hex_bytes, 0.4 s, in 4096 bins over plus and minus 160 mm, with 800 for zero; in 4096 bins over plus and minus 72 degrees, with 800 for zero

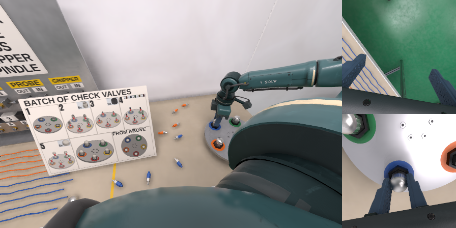R 215 456 413, -1 100 0, -20 0 -98, 27. L -467 267 -149, 0 100 0, -51 0 -86, 110. Base. Head -34 45. Camera 532, 0 70 71, 100 0 0

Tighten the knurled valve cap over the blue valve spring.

8008008008008008009F0800800800800800800000800800800800800
